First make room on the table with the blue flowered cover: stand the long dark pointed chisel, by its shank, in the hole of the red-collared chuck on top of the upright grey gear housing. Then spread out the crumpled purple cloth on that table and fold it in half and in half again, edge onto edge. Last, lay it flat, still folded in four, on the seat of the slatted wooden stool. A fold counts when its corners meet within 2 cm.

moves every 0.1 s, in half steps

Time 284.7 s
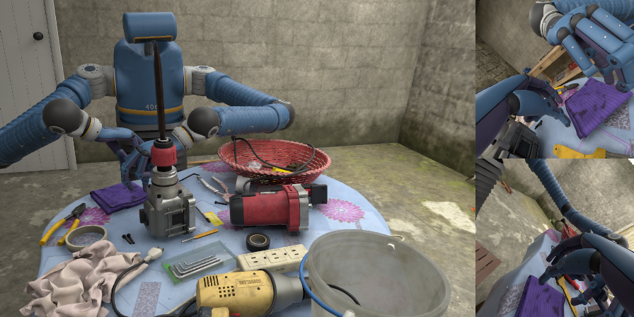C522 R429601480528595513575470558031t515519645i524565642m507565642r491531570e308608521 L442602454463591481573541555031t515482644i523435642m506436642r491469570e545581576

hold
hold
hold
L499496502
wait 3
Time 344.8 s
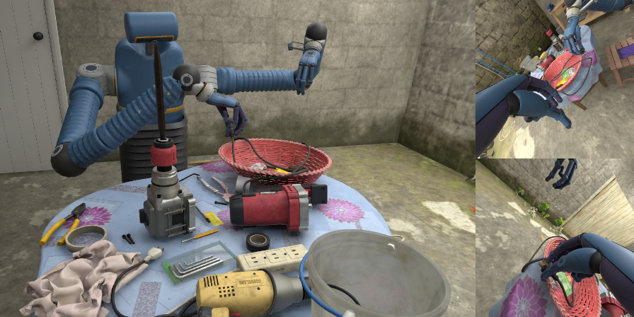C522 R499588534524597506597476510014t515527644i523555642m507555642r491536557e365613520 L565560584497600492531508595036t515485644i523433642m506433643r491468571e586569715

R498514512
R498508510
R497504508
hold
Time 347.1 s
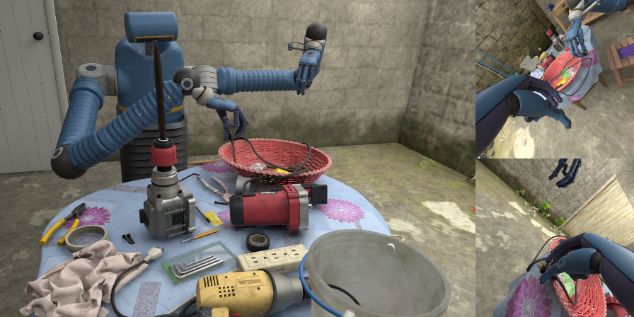C522 R499592535524597506597476510026t515521644i524561642m507562642r491533566e365616521 L565560584497600492531508595036t515485644i523433642m506433643r491468571e586569715

Rr500498505
Rr500499503
hold
hold
R497492501t500497500i500503500m500502500
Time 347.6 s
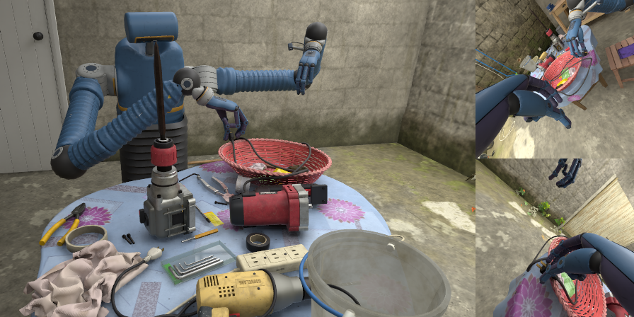C522 R499592535524597506597476510026t515521644i524561642m507562642r491532570e365616521 L565560584497600492531508595036t515485644i523433642m506433643r491468571e586569715

R497486501
R497476501t500498500i500502500
R497468501
R497456503
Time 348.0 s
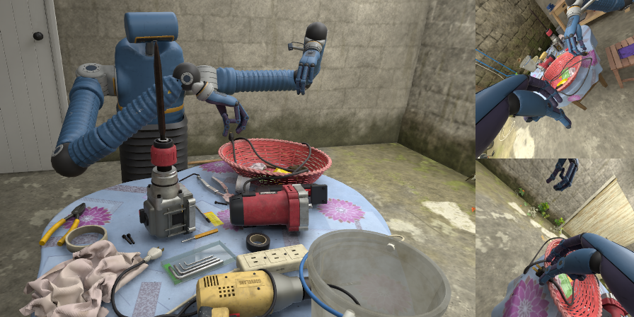C522 R499587535524597506597476510030t515519644i524564642m507564642r491532570e366613520 L565560584497600492531508595036t515485644i523433642m506433643r491468571e586569715

R495444502t500498500i500502500m499502500
R495426502t500495500i500505500m499505500
R493414502t500492500i500508500m500508500
R492406505t500492499i500507500m500508500
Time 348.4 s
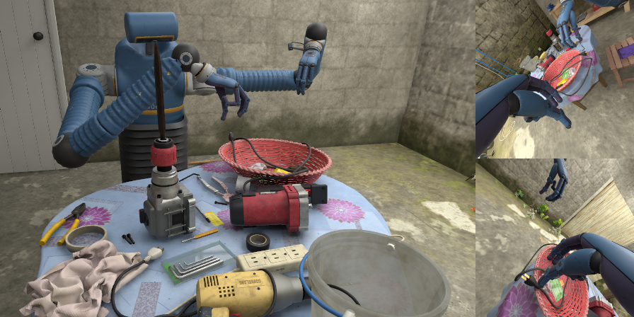C522 R498571536524597506597476510044t515512644i524571642m506571642r491532570e369604518 L565560584497600492531508595036t515485644i523433642m506433643r491468571e586569715

R487408508500502500500t500499500i500501500m500501500e506426483
R470416513500508500500t500498500i500501500m500501500e485426482
R449430518499514502500t500495500i500504500m500504500e456424480
R427446527499522502500t500491499i500508500m500508500e429428479
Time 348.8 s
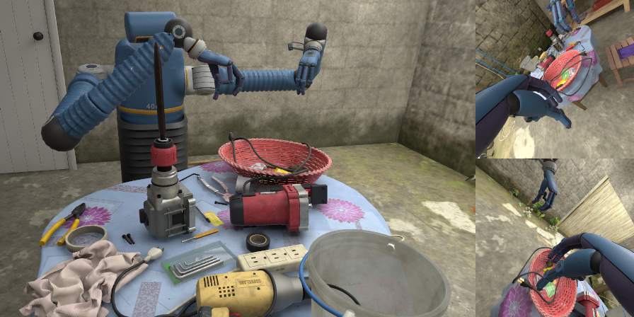C522 R491555539523597504597477502053t515507644i524575642m506575642r491532570e365588514 L565560584497600492531508595036t515485644i523433642m506433643r491468571e586569715

R412460532499526504500t500490498i500510500m500510500e423444483 L496496501
R402468535501528504500t500490498i500511500m500510500
R402466537501530504500t500491498i500509500m500509500
R402466537501530504500 L499496502
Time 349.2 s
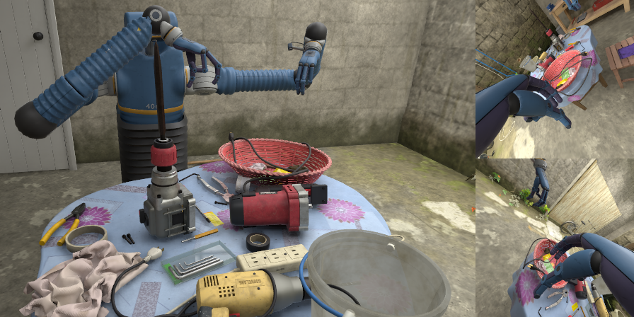C522 R470549546521598499596479481078t515495642i524588642m506588642r491532570e349577511 L565560584497600492531508595036t515485644i523433642m506433643r491468571e586569715

R402466537500530506500
R402466537500530506500
R400466536501530504500
R400468534501530504500
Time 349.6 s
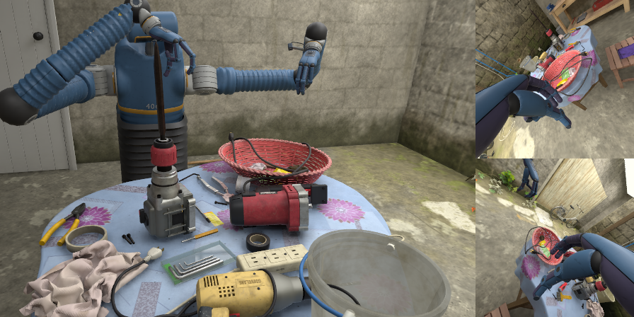C522 R449542553518598494590481460080t515494641i524589642m506589642r491532570e336567511 L565560584497600492531508595036t515485644i523433642m506433643r491468571e586569715

R402466535500530506500e428424510
R407468534502530507500e415406518
R411468534502526507500e412406526
R432476524501520504500e422424527
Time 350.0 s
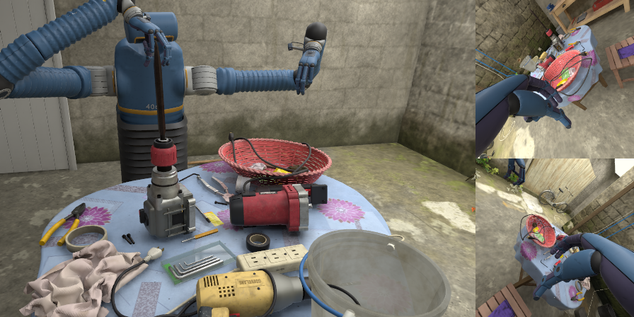C522 R430536560512599491580485442080t515494641i524589642m506589642r491532570e318549515 L565560584497600492531508595036t515485644i523433642m506433643r491468571e586570715

R456482516499514502500e452450521
R478492509
hold
R498500499501500503500
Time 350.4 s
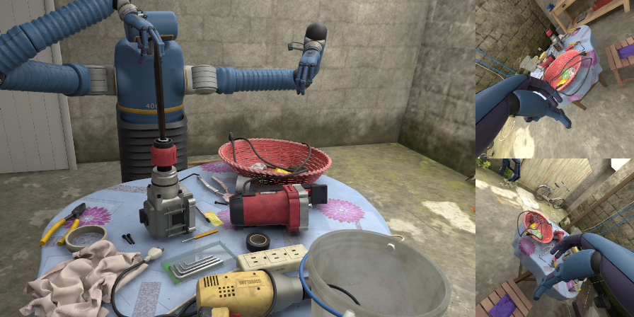C522 R426535561511599491577485439080t515494641i524589642m506589642r491532570e311542517 L565560584497600492531508595036t515485644i523433642m506433643r491468571e586569715

hold
hold
hold
R496496501
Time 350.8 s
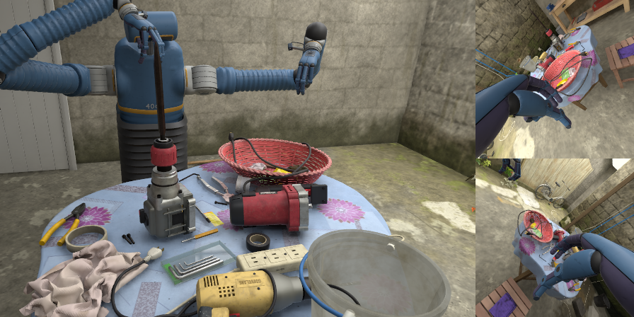C522 R426535561511599491578486438080t515494641i524589642m506589642r491532570e311542517 L565560584497600492531508595036t515485644i523433642m506433643r491468571e586569715

hold
R497498501
hold
hold
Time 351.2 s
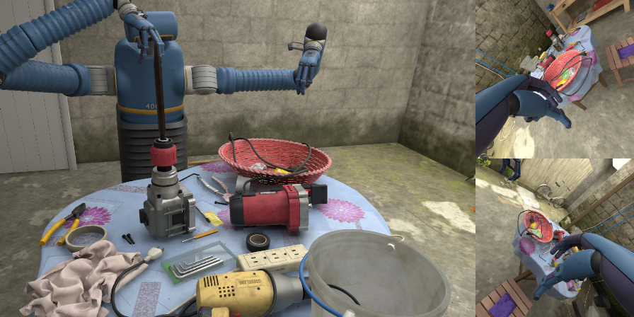C522 R426535561511599491578486439080t515494641i524589642m506589642r491532570e311542517 L565560584497600492531508595036t515485644i523433642m506433643r491468571e586569715

hold
hold
hold
hold
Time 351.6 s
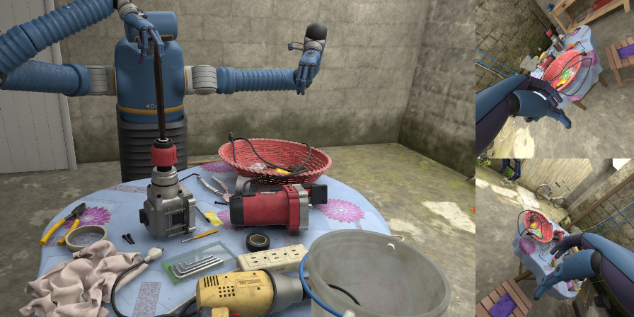C522 R426535561511599491578486439080t515494641i524589642m506589642r491532570e311542517 L565560584497600492531508595036t515485644i523433642m506433643r491468571e586569715

done
